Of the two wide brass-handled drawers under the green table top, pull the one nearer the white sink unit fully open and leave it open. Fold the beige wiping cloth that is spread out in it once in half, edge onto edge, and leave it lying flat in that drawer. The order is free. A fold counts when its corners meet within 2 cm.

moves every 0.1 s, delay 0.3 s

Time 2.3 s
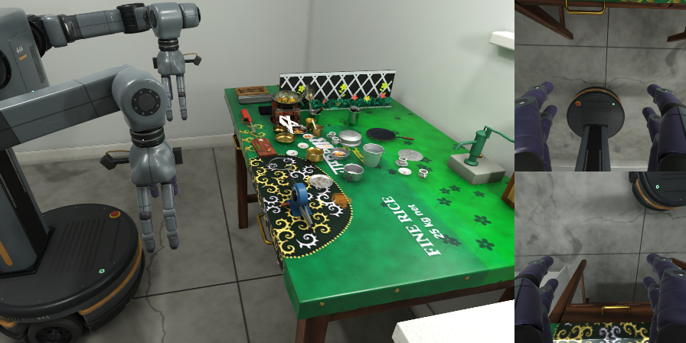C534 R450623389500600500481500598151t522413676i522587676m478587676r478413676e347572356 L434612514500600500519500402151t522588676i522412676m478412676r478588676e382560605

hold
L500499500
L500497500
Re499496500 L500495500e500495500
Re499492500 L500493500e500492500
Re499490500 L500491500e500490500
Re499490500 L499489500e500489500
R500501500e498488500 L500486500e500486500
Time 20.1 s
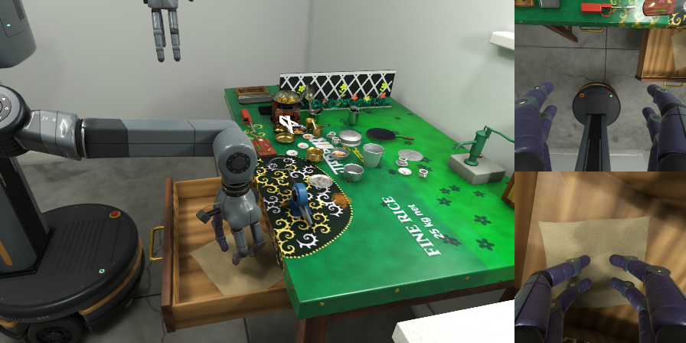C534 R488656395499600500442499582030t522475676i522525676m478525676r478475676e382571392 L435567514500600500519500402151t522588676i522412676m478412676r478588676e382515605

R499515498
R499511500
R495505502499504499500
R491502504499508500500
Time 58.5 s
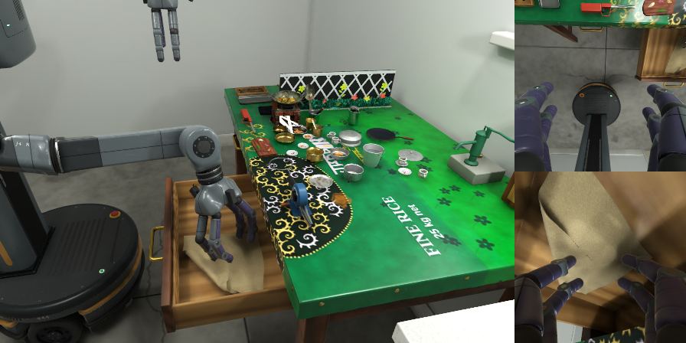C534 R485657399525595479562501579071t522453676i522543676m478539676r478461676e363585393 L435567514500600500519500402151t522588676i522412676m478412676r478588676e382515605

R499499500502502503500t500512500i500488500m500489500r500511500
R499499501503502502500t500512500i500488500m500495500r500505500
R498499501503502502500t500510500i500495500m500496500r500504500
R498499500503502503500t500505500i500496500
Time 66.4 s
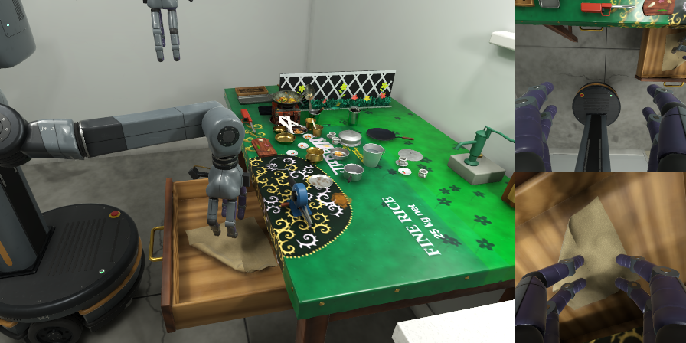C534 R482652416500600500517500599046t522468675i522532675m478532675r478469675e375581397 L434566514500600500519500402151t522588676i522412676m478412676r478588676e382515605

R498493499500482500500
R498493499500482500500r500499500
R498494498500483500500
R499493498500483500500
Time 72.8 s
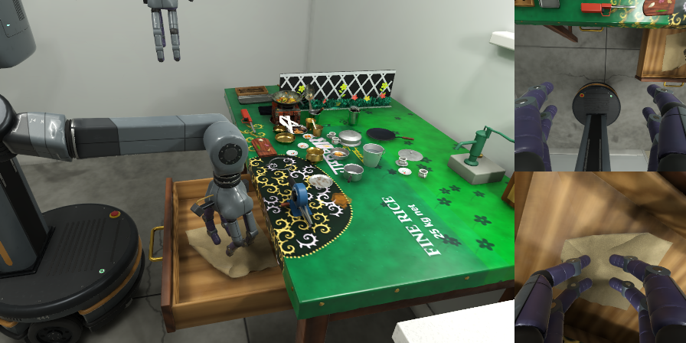C534 R484656401499600500432499573030t522476676i522524676m478524676r478476676e378572389 L435567514500600500519500402151t522588676i522412676m478412676r478588676e382515605

R497502492
R496501489
R495500486
R494500484
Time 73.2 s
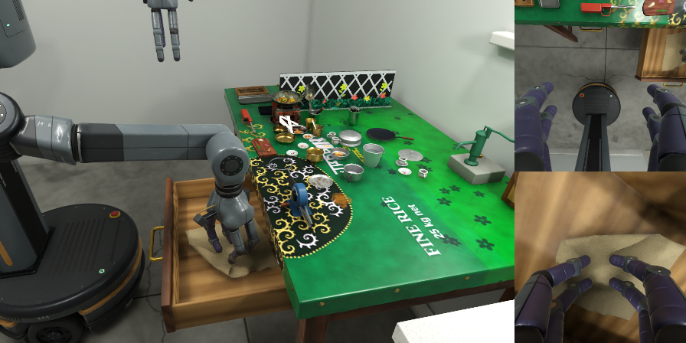C534 R484661400499600500431499572030t522476676i522524676m478524676r478476676e379573392 L435567514500600500519500402151t522588676i522412676m478412676r478588676e382515605

R494500484
R494500485
R494499485
R494499485
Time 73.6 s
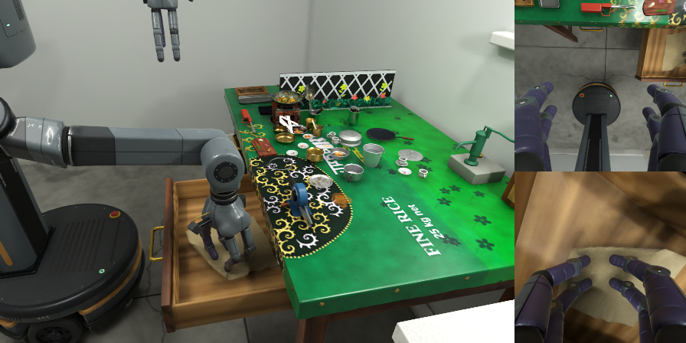C534 R482661394500600500431500572030t522476676i522524676m478524676r478476676e376572389 L435567514500600500519500402151t522588676i522412676m478412676r478588676e382515605

R494500485
R494500485
R495500485
R495499485
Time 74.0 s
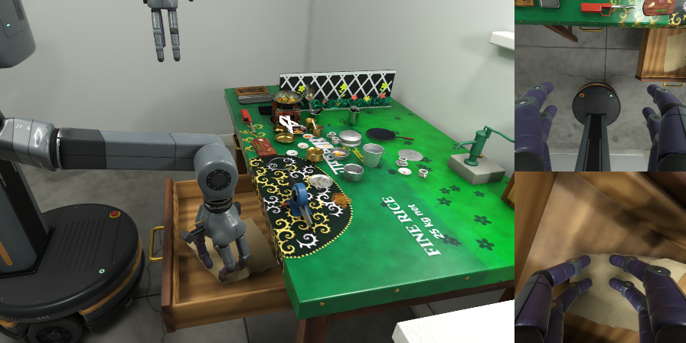C534 R479661387500600500431500572030t522476676i522524676m478524676r478476676e374571385 L435567514500600500519500402151t522588676i522412676m478412676r478588676e382515605

R494500485
R494500487
R495500489
R497499490
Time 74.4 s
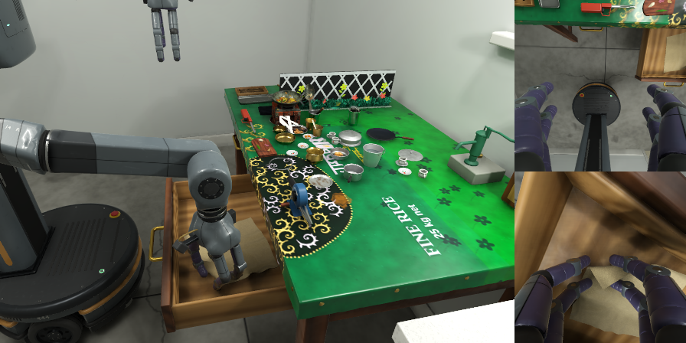C534 R477661381500600500431500572030t522476676i522524676m478524676r478476676e372570383 L435567514500600500519500402151t522588676i522412676m478412676r478588676e382515605

R498497494
R499493498
R500485500
R500477502
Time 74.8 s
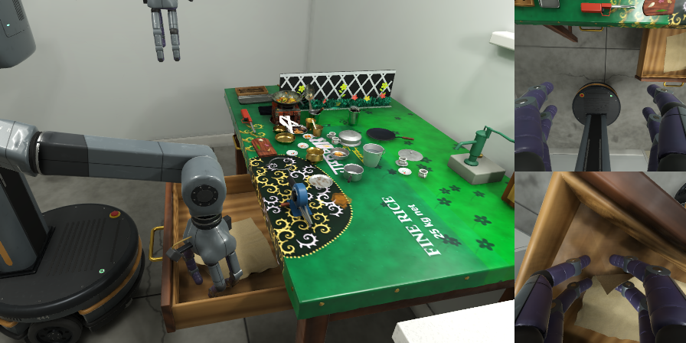C534 R475661376500600500431500572030t522476676i522524676m478524676r478476676e370569380 L435567514500600500519500402151t522588676i522412676m478412676r478588676e382515605

R501474510500504500500
R503477520500508500500
R505486528500512500500
R505495533500514500500
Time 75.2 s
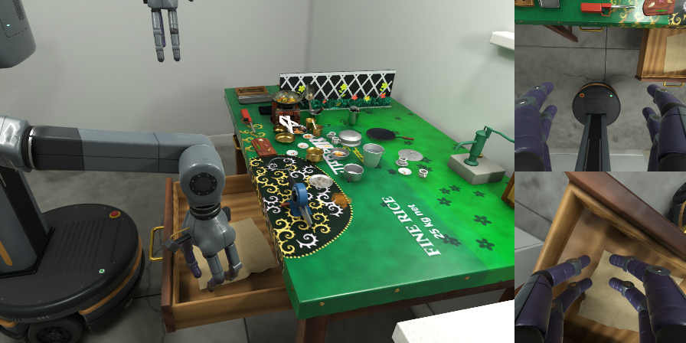C534 R475653376500600500432500573030t522476676i522524676m478524676r478476676e369566378 L435567514500600500519500402151t522588676i522412676m478412676r478588676e382515605

R505500535500514500500
R505500533500514500500
R504500528500512500500
R503499522500509500500
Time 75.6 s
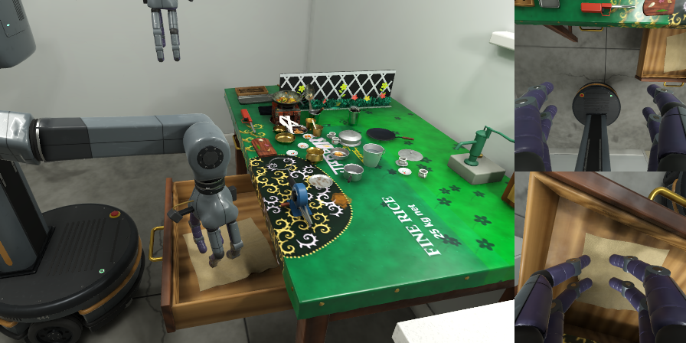C534 R477648389500600500446501584030t522476676i522524676m478524676r478476676e369567379 L435567514500600500519500402151t522588676i522412676m478412676r478588676e382515605

R502499512500505500500
hold
hold
hold
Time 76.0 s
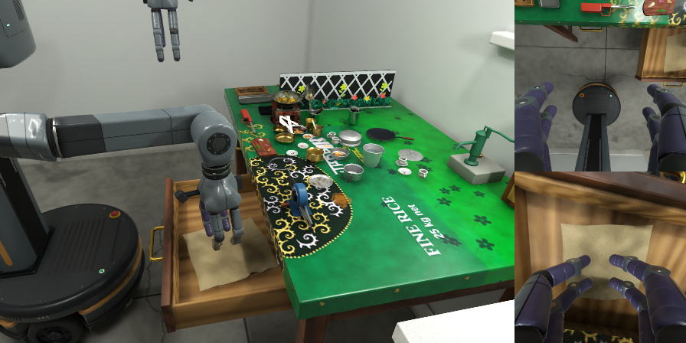C534 R479648400500600499461501592030t522476676i522524676m478524676r478476676e372571384 L435567514500600500519500402151t522588676i522412676m478412676r478588676e382515605

R503512504501501500500
R506523508
R507527509500502500500
R507524507
R503519505
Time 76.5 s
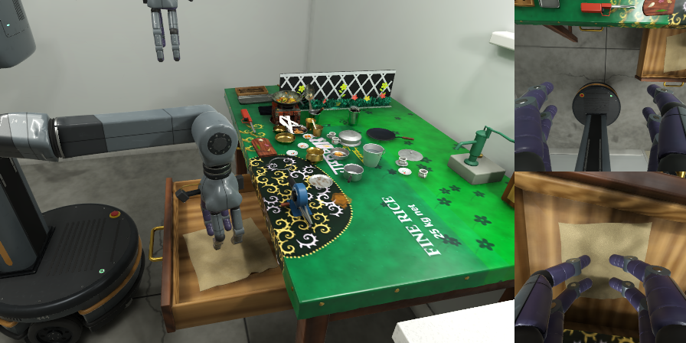C534 R479649400501600500461501592030t522476676i522524676m478524676r478476676e373572385 L434567514500600500519500402151t522588676i522412676m478412676r478588676e382515605

R500512501500501500500
R497506499500505500500
R494502498499510500500
R491502497500512500500
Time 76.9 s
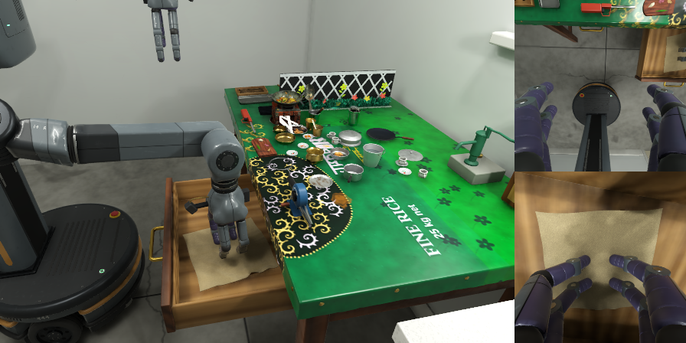C534 R482661404500600500463500593030t522476676i522524676m478524676r478476676e376575391 L435567514500600500519500402151t522588676i522412676m478412676r478588676e382515605

R491502497500511500500r500499500
R494502498500507500500r500498500
hold
Ri500501501
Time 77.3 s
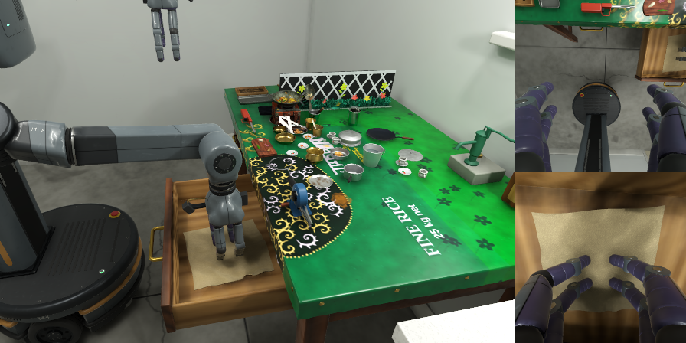C534 R480662403500600500475500597029t522476676i522524675m478524676r478476676e374576391 L434567514500600500519500402151t522588676i522412676m478412676r478588676e382515605

hold
R499501499
R499495497m500500501r500500501
R501488491t500499500
R505485477r500501500
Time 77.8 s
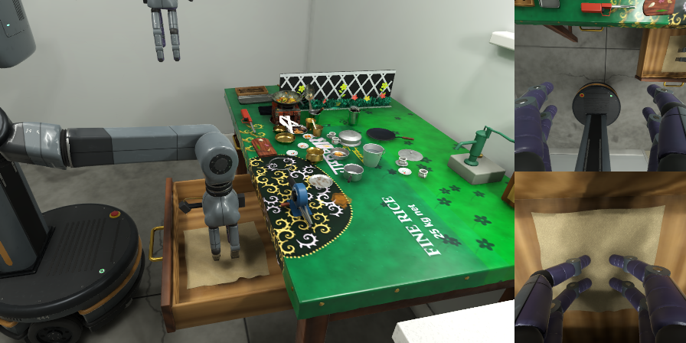C534 R479662403500600500481500598029t522476676i522524675m478524676r478475676e373577390 L434567514500600500519500402151t522588676i522412676m478412676r478588676e382515605

R508487464
R509496459m500500499
R509504460500501500500t500501500
R507509473
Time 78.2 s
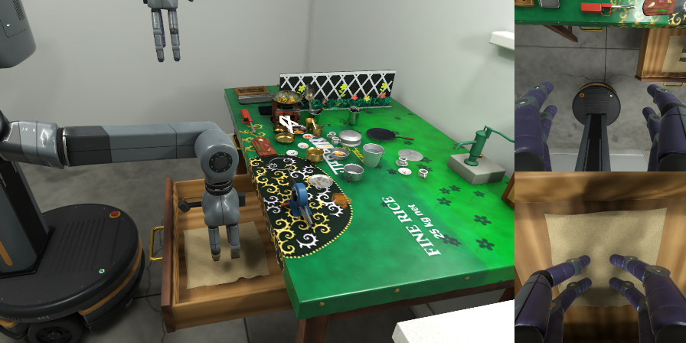C534 R480658398500600500481500598031t522475676i522525676m478525677r478475676e373575388 L435567514500600500519500402151t522588676i522412676m478412676r478588676e382515605

R503510487
R500510496
R500509499
hold
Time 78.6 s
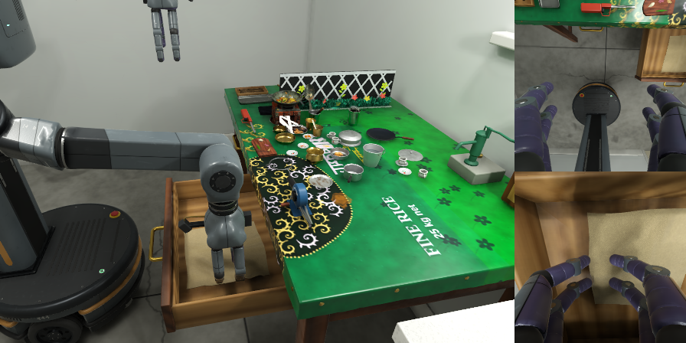C534 R483659382500600501482499598030t522476676i522525676m478524676r478476676e377572388 L435567514500600500519500402151t522588676i522412676m478412676r478588676e382515605

R500502500
hold
hold
Rt500505500i500495500m500496500r500505500
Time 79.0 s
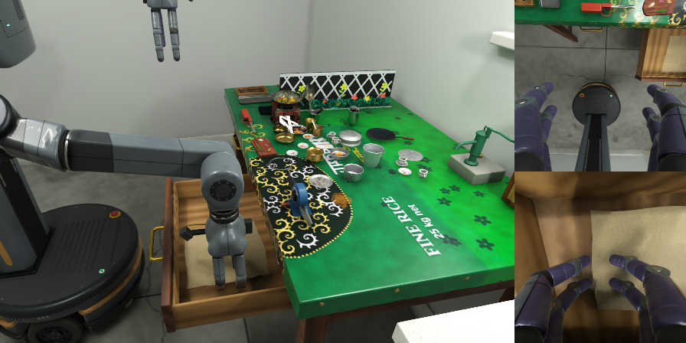C534 R483662381500600500482500598030t522476676i522525676m478524676r478476676e378572390 L434566514500600500519500402151t522588676i522412676m478412676r478588676e382515605

hold
Rt500505500i500495500m500496500r500505500
Rt500505500i500496500m500496500r500505500
Rt500505500i500496500m500496500r500505500
Rt500505500i500496500m500496500r500505500
Rt500505500i500496500m500496500r500505500
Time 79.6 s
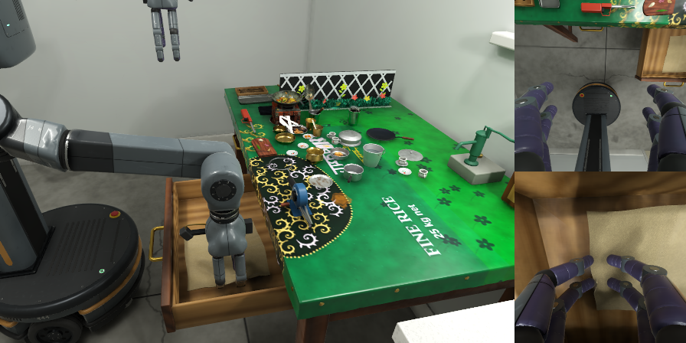C534 R483662381500600500482500598020t522481676i522520676m478521675r478480676e378572390 L434567514500600500519500402151t522588676i522412676m478412676r478588676e382515605

Rt500505500i500496500m500496500r500505500
Rt500505500i500496501m500496501r500505500
Rt500505500i500496501m500496501r500505500
Rt500505500i500496500m500496500r500505500
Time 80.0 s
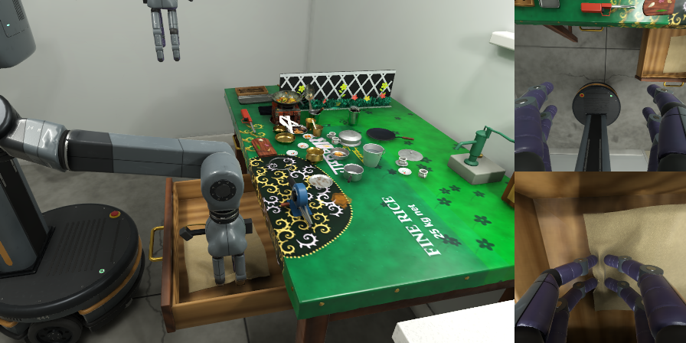C534 R483662381500600500482500598008t522488676i522515675m478516675r478486676e378572390 L434567514500600500519500402151t522588676i522412676m478412676r478588676e382515605

Rt500505500i500495500m500495500r500505500
Rt500506500i500494500m500495500r500505500
Rt500501499i500499499m500495500r500506500
Rm500493499
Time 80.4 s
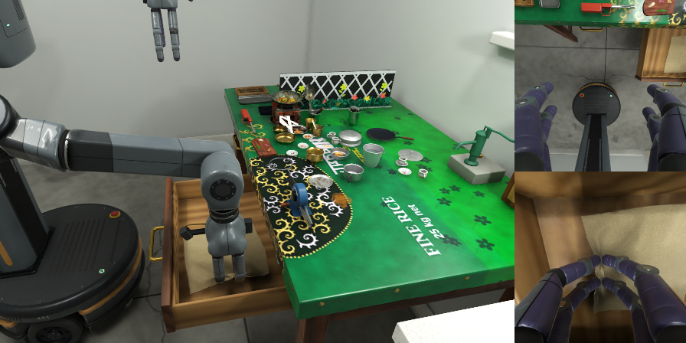C534 R483662381500600500482500598000t522492676i522512676m478512676r478491676e378572390 L434567514500600500519500402151t522588676i522412676m478412676r478588676e382515605

Rm500492499
Rt500506498i500493498m500493497r500507496
Rt500509497i500489496m500489494r500512494
R499501500t500509497i500487496m500488494r500514494
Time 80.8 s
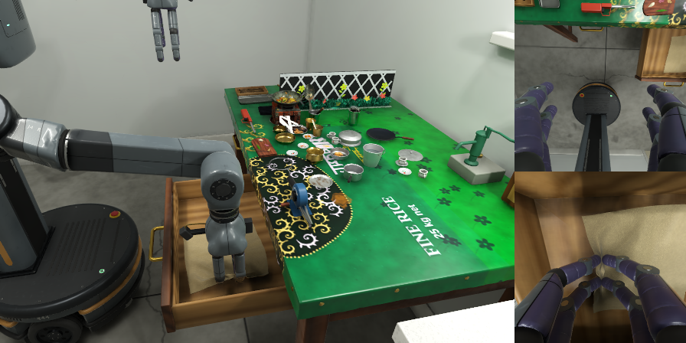C534 R484661381501600500482500598001t522493676i522513676m478510678r478493678e378572390 L434567514500600500519500402151t522588676i522412676m478412676r478588676e382515605

R499494502t500509496r500513494
R499488503
R499482504
R499485503
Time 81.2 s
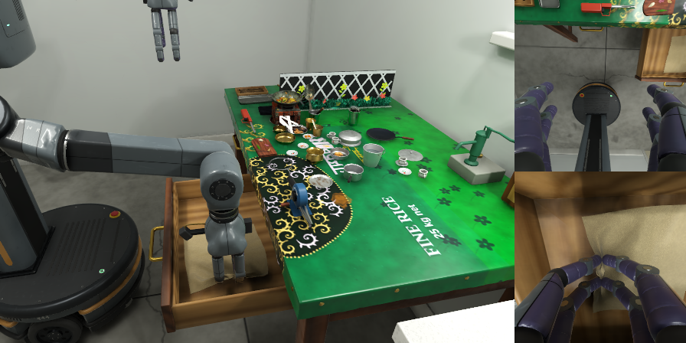C534 R483661381500600500482500598000t522494677i522513677m478509677r478494677e377572389 L435567514500600500519500402151t522588676i522412676m478412676r478588676e382515605

hold
Ri500488495
hold
hold
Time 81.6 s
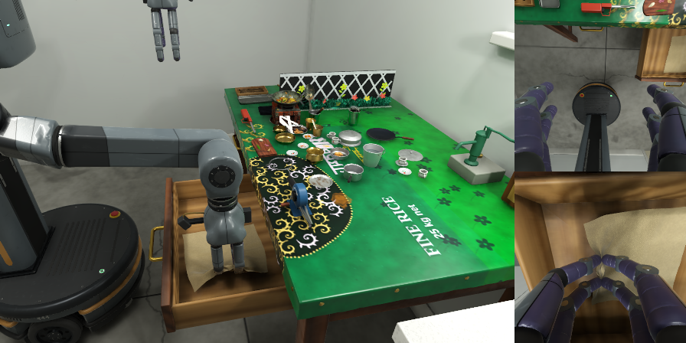C534 R483655382501600500482500598000t522494677i522512677m478509677r478494677e376571387 L434566514500600500519500402151t522588676i522412676m478412676r478588676e382515605

hold
hold
hold
hold
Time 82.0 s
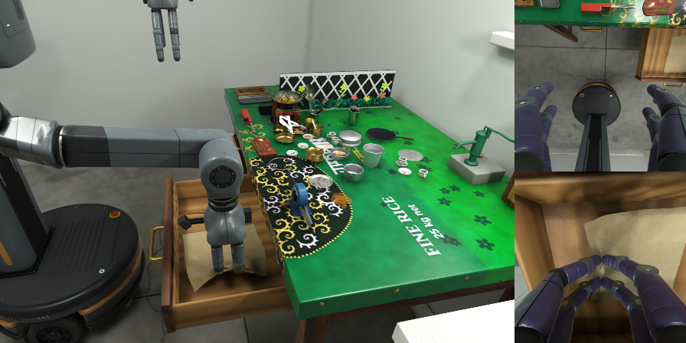C534 R483655382500600500482500598000t522494677i522512677m478509677r478494677e376571387 L435567514500600500519500402151t522588676i522412676m478412676r478588676e382515605

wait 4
R498488508492498499500
R496477517485497497500
R495477521482498496500
R494483521482499496500
R495489523482499496500
R495493524482500496500
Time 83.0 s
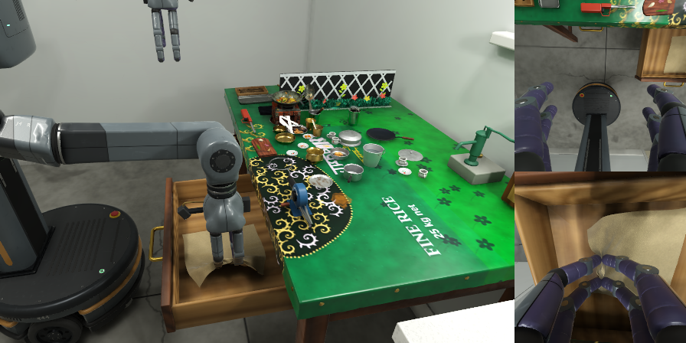C534 R483651385503599489480511597000t522494677i522512677m478509677r478494677e374571385 L435567514500600500519500402151t522588676i522412676m478412676r478588676e382515605

R494496525482500496500
R494498526482500496500
R494501526481500496500
R494504525481500496500
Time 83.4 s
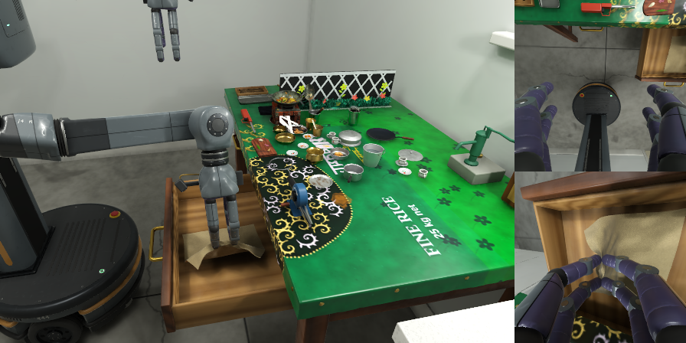C534 R481645394509592463480538590000t522494677i522512677m478508676r478496676e373572386 L435567514500600500519500402151t522588676i522412676m478412676r478588676e382515605

R495508524482500496500
R495510523482500496500
R495512520482500496500
R496512517485500496500
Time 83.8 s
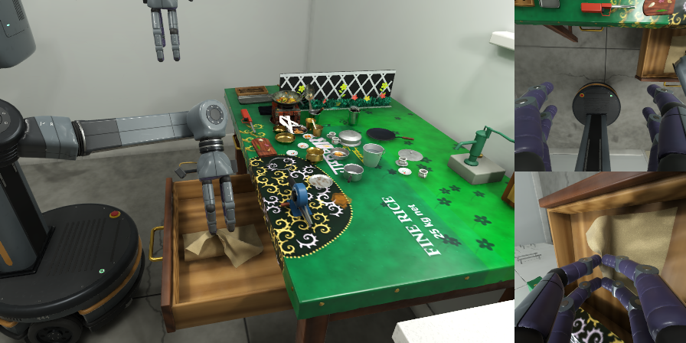C534 R478644403513580442483559579000t522494677i522512677m478509677r478495677e376577393 L434567514500600500519500402151t522588676i522412676m478412676r478588676e382515605

R496512515491500498500
R497513513
R497514511502500500500
R497514510506500501500
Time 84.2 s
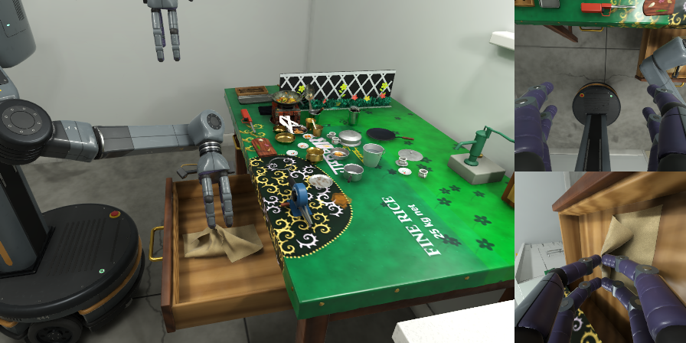C534 R477649412517560422487580558000t522494677i522512677m478509677r478495677e380583405 L435567514500600500519500402151t522588676i522412676m478412676r478588676e382515605

R498512508506500501500
R499510506505500501500
R499506503
hold
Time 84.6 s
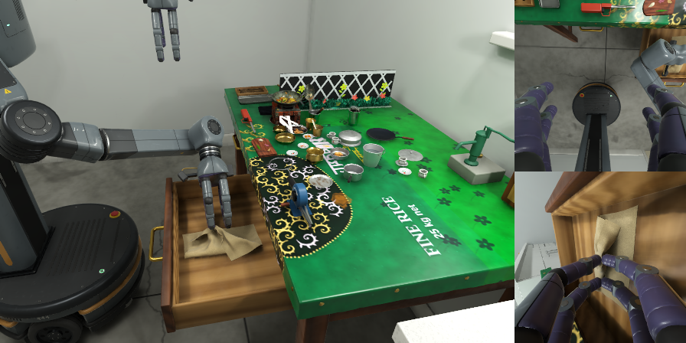C534 R475655418517561422487580559000t522494677i522512677m478509677r478495677e380585409 L435567514500600500519500402151t522588676i522412676m478412676r478588676e382515605

R500500500
hold
hold
hold
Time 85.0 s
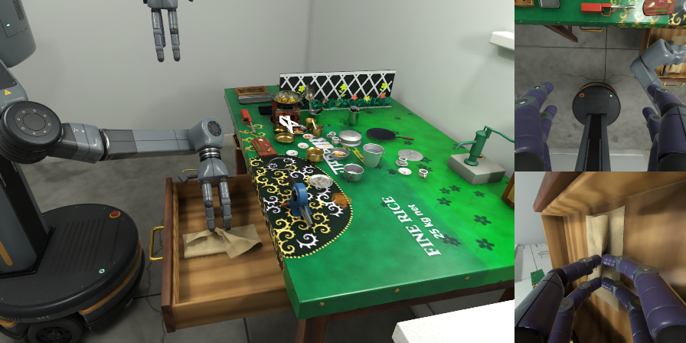C534 R475657419516564425487577563000t522494677i522512677m478509677r478495677e380585410 L435567514500600500519500402151t522588676i522412676m478412676r478588676e382515605

hold
hold
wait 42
Rt500508496m500490495r500511495
Rt500502498i500493497m500496497r500504497
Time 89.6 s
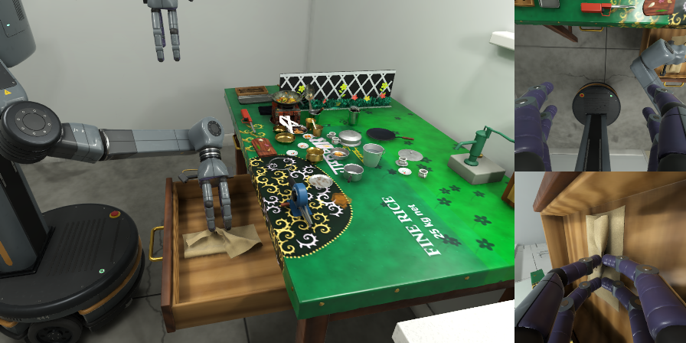C534 R475658419516564425487577563000t522494677i522513677m478509677r478495677e380585410 L435567514500600500519500402151t522588676i522412676m478412676r478588676e382515605

Rt500493499i500501499m500504499r500493499
Rt500488499i500506499m500509499r500487499
Rt500489500i500508500m500509500
Ri500506500
Rt500499500i500502500
hold
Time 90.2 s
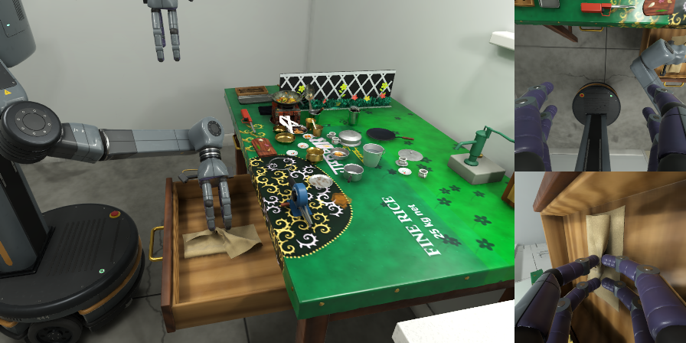C534 R475658419516564425487577563007t522487676i522513676m478512675r478489675e380585410 L435567514500600500519500402151t522588676i522412676m478412676r478588676e382515605

R499499502t500494500i500506500m500506500r500494500
R498495506
R497488512501500500500
R495480517503500501500
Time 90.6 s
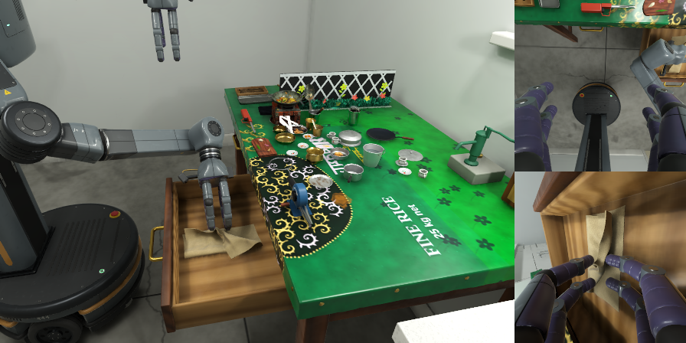C534 R475658419516564425487577563018t522481676i522519676m478519676r478482675e380585410 L435567514500600500519500402151t522588676i522412676m478412676r478588676e382515605

R494475517505500502500t500495500i500506500m500506500r500493500
R494474508510500503500t500486500i500514500m500514500r500485500
R494474499515500503500t500486500i500514500m500514500r500486500
R495474495516501504500t500491500
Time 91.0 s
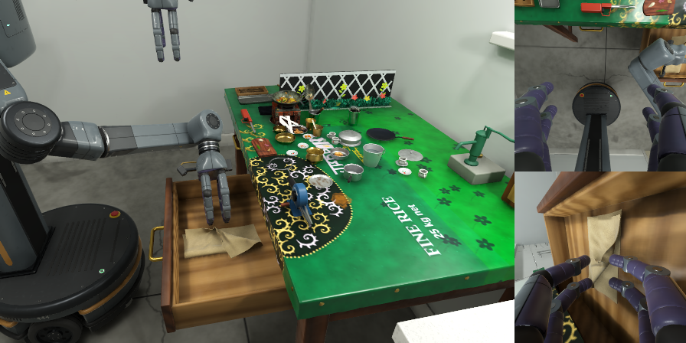C534 R474654423516565426486576564030t522475676i522524676m478524676r478476675e379585409 L435567514500600500519500402151t522588676i522412676m478412676r478588676e382515605

R495475494516501504500
R496476494516500504500
R496478494515500504500
R497481495512501504500
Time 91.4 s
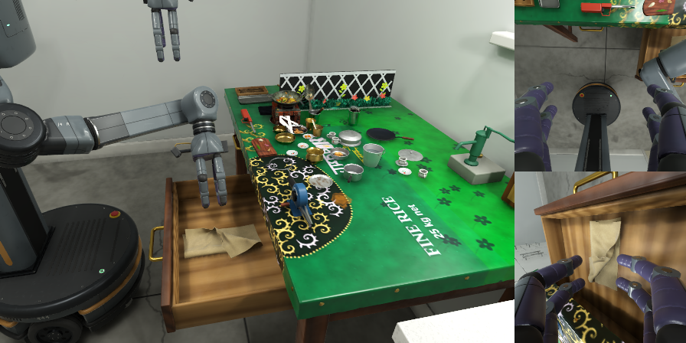C534 R472643426514577438484563576056t522462676i522537676m478537676r478463676e376583401 L435567514500600500519500402151t522588676i522412676m478412676r478588676e382515605

R497486496509500503500
R499492498505500501500
hold
hold
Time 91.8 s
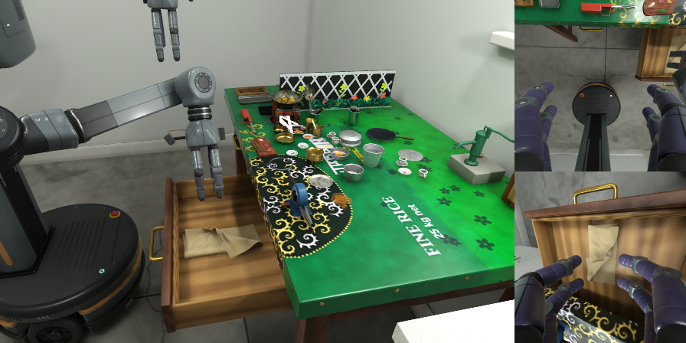C534 R469633425509591459481542589060t522460676i522540676m478539676r478461676e372580394 L434567514500600500519500402151t522588676i522412676m478412676r478588676e382515605

R506507491504501501500t500502500i500499500m500498500r500501500
R512514482508501502500t500510500i500490500m500490500r500510500
R517520474512501503500t500512500i500488500m500488500r500511500
R520523469515501503500t500512500i500488500m500488500r500511500
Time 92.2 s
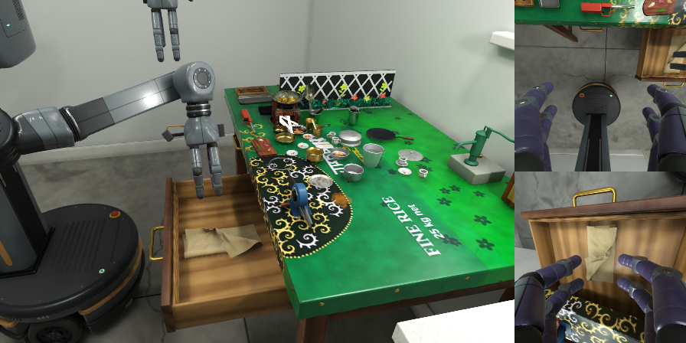C534 R469631424509593463480538591060t522460676i522540676m478539676r478461676e372580392 L435567514500600500519500402151t522588676i522412676m478412676r478588676e382515605

R522525467516501503500t500512500i500488500m500488500r500511500
R522525468515501503500t500512500i500488500m500488500r500511500
R520526473513500502500t500505500i500494500m500495500r500510500
R516526478510500501500t500504500i500495500m500495500r500505500
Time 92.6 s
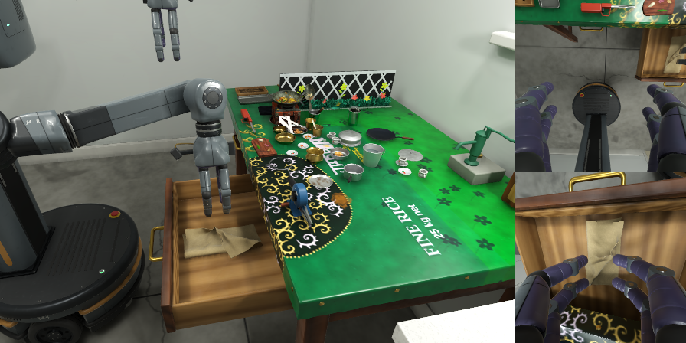C534 R474638416505597476480524595040t522471676i522530676m478530676r478470676e372578391 L435567514500600500519500402151t522588676i522412676m478412676r478588676e382515605

R511525487t500501500i500499500m500499500r500501500
R506522495t500505498i500494498m500494498r500504498
R503515502500500499500t500501500i500498500m500498500r500502500
R501508507t500502499i500496499m500496499r500504499
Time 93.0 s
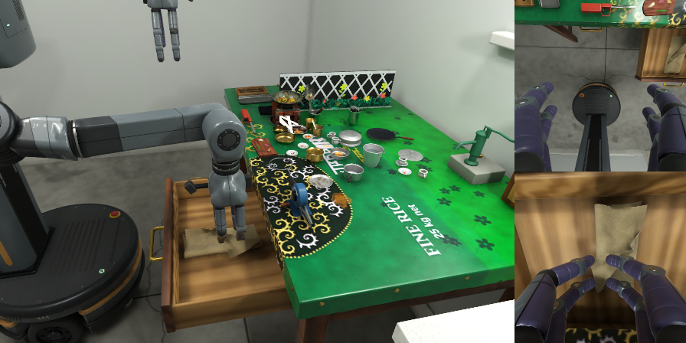C534 R484651403499600499481501598017t522483676i522519676m478519676r478482676e377577393 L435567514500600500519500402151t522588676i522412676m478412676r478588676e382515605

R501504510t500504499i500493498m500493498r500507498
R500503513t500499501i500501501m500501501r500499501
R501502515
R502503517t500497501r500496502
